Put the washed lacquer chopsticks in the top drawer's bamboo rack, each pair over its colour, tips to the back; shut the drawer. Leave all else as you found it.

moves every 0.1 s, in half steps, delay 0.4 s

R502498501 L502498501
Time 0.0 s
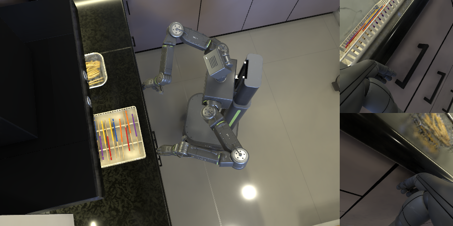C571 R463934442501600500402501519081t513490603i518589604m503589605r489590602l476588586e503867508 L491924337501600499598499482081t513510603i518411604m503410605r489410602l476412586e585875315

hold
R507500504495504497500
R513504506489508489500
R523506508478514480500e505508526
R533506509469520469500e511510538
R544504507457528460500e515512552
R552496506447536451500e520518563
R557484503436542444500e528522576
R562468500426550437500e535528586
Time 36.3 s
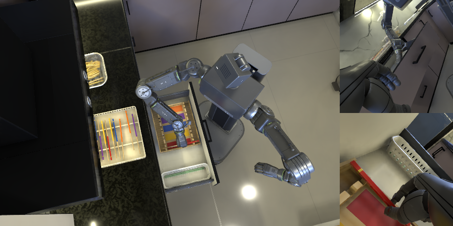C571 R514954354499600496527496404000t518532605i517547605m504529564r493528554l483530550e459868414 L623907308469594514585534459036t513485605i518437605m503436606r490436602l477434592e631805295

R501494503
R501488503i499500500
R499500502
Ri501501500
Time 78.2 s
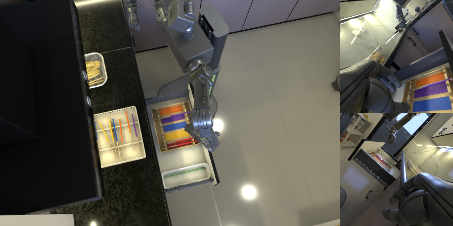C571 R440908540506594466516466407001t519527605i518552606m504529564r493528554l483530550e471814584 L526907365475594524563535431026t513480605i518441605m503441606r490441602l477439592e532805349

L395514534494452522500
L393508530494450522500
L389500526494450522500
L386492522496450520500
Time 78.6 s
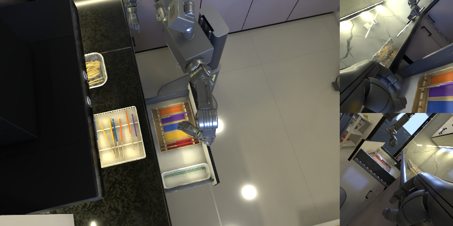C571 R440908540506594466516466407001t519527605i518552606m504529564r493528554l483530550e471814584 L514910369463591516572540443014t513472603i518446604m503445604r490442602l477441592e538807348

L382484514496450520500
L380476506498450518500
L376460494500452516500
L374446481502454514500
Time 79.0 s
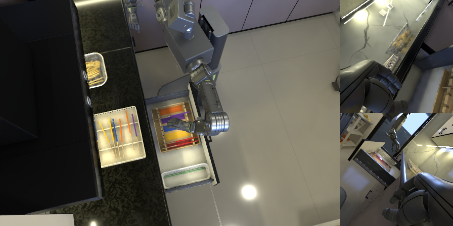C571 R440908540506594466516466407001t519527605i518552606m504529564r493528554l483530550e471814584 L499912373451587503579546460022t513478604i518443605m503443605r490442602l477441592e551815346

L375436469506458510500
L373432463510464504500
L367430459514470496500
L359430459518476486500
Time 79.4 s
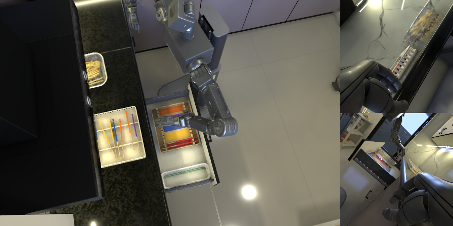C571 R440908540506594466516466407001t519527605i518552606m504529564r493528554l483530550e471814584 L477909375443581485582555483022t513478605i518443605m503443605r490442602l477441592e562833346

L353438461522478476500
L353450463525480468500
L359464471525482462500
L364476477525482460500
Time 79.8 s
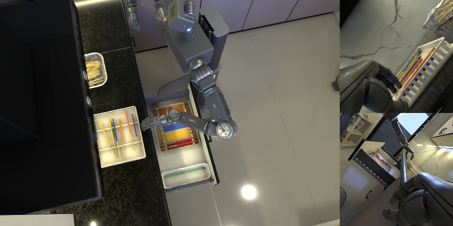C571 R440908540506594466516466407001t519527605i518552606m504529564r493528554l483530550e471814584 L457900369446580476582557504022t513478605i518443605m503443605r490442602l477441592e566858350

L372488481525482458500
L376498482525482458500
L380506484523482458500e329474537
L384512488521482460500e339452539
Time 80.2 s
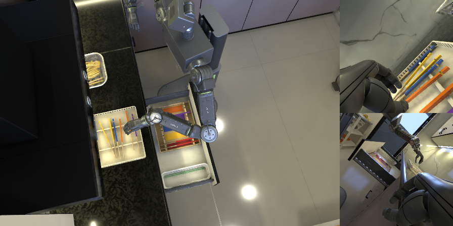C571 R440908540506594467516466407001t519527605i518552606m504529564r493528554l483530550e471814584 L435892362461590481588543522022t513478605i518443605m503443605r490442602l477441592e543872350

L400520492519482466500e363442537
L420526494515484472500e391446538
L448530495510488480500e427464531
L472530493
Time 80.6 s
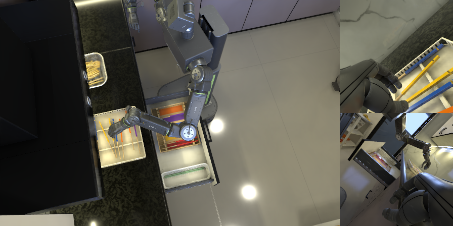C571 R440908540506594467516466407001t519527605i518552606m504529564r493528554l483530550e471814584 L415892359484598491592518535022t513478605i518443605m503443605r490442602l477441592e514873354

L488524494
L498514496500498498500
hold
hold
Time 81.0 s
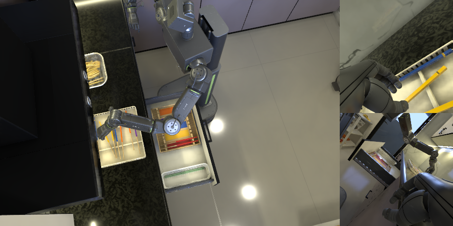C571 R440908540506594466516466407001t519527605i518552606m504529564r493528554l483530550e471814584 L401895359501600500590499543022t513478605i518443605m503443605r490442602l477441592e495865360

hold
hold
hold
L502498498
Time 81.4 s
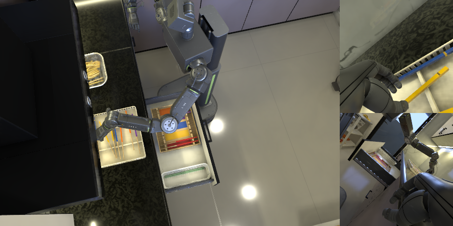C571 R440908540506594466516466407001t519527605i518552606m504529564r493528554l483530550e471814584 L399898359504600501589496544022t513478605i518443605m503443605r490442602l477441592e493865361

hold
hold
L502498498
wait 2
Lt506495500i500505500m500509499r500509500l499510500
Lm500514494r500514495l501513498
Lm501513493r501514495l502512497
Lm501513492r501513493l504511496
Lm501512491r502512492l504510495
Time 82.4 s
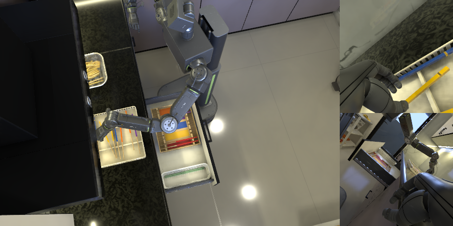C571 R440908540506594466516466407001t519527605i518552606m504529564r493528554l483530550e471814584 L399898358504600501589496545022t513478605i518443605m503444605r490443602l477441592e493865362

Lm500511491r502511492l504510494
Lm500510490r502510491l504509493
Lm500508490r502509490l504509493
Lm500505492r501509490l504508492
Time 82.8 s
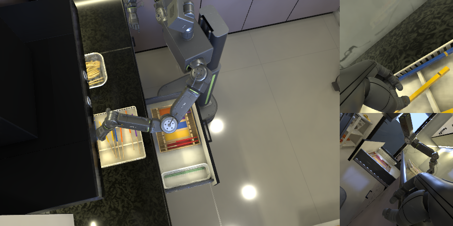C571 R440908540506594466516466407001t519527605i518552606m504529564r493528554l483530550e471814584 L399898358504600501589496545006t518473605i518448605m505461597r490461596l480458588e493865362

Lm500502493r501506491l503507492
Lm500501495r500503493l503504493
Lm500500495r500501495l503502494
Lm500500495r500500495l502501495
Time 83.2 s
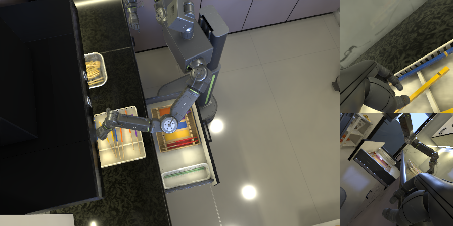C571 R440908540506594466516466407001t519527605i518552606m504529564r493528554l483530550e471814584 L399898358504600501589496545000t518473605i518448605m504473585r493473585l483468581e493865362

Lm500499495r500500495l502501495
Lm500499495r499499496l502501495 E502500
Lm500499496r499499496l502500495 E517500
Lm500499496r499499496l502500496 E546501
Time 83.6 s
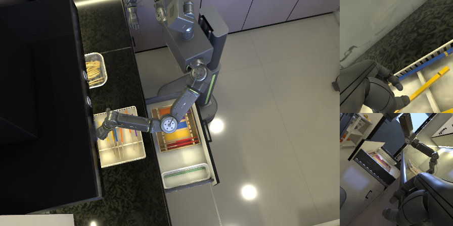C571 R440908540506594466516466407001t519527605i518552606m504529564r493528554l483530550e471814584 L399898358504600501589496545000t518473605i518448605m504475576r494479574l485475571e493865362

Lm500498496r500499496l502500496 E581502
Lm500498496r500498496l502500496 E612502
Lm500498496r500498496l502499496 E630503
Lr499498497l501499496 E632503
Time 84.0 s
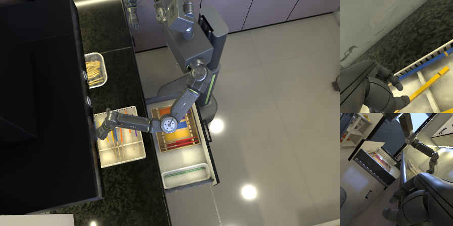C571 R440908540506594466516466407001t519527605i518552606m504529564r493528554l483530550e471814584 L399898358504600501589496545000t518473605i518448605m505474570r493479568l484476566e493865362

Lr499498496l501499496 E617502
Lr499498497l501499496 E587502
Lr499498497l501499496
Lr499498497l501498496
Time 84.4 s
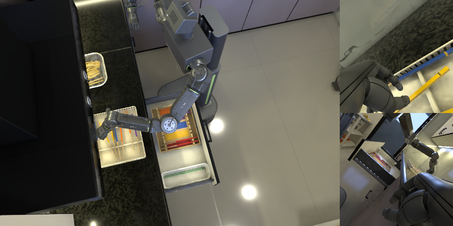C571 R440908540506594466516466407001t519527605i518552606m504529564r493528554l483530550e471814584 L399898358504600501589496545001t518473605i518448605m505471565r493477562l485476561e493865362

Lr499497497l501498497
Ll501498497
Lr500499499l500498497
Ll500498497
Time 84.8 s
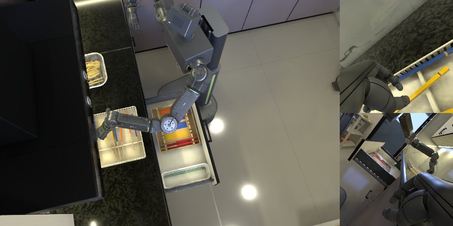C571 R440908540506594466516466407001t519527605i518552606m504529564r493528554l483530550e471814584 L399898358504600501589496545001t518473605i518448605m505471564r493474558l484474556e493865362

Ll500498497
L505502496
L511506488501498502500
L514514483
L516524484
L512530490
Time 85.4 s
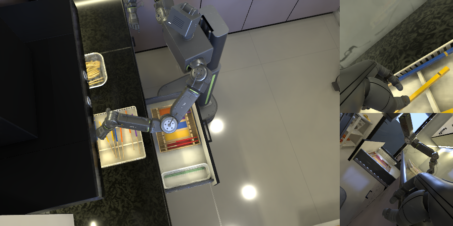C571 R440908540506594466516466407001t519527605i518552606m504529564r493528554l483530550e471814584 L399898358504600501589496545001t518473605i518448605m505471564r492472555l483471550e493865362

L506530495
L503526497
L500520500
L500514500
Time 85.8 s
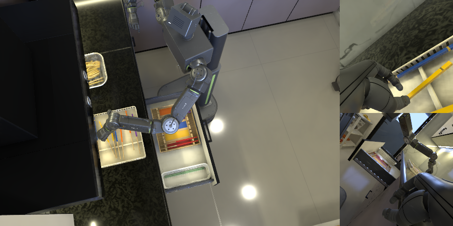C571 R440908540506594466516466407001t519527605i518552606m504529564r493528554l483530550e471814584 L401901356504600502589496545001t518473605i518448605m505471564r492472555l483470549e495866361

hold
L502504499
hold
hold
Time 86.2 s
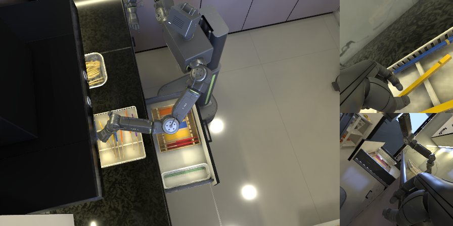C571 R440908540506594466516466407001t519527605i518552606m504529564r493528554l483530550e471814584 L401905356504600502589496545001t518473605i518448605m505471564r492472555l483470549e495868361

hold
Lt499495500i500506500
hold
Li500504500
Lt500497500i500502500
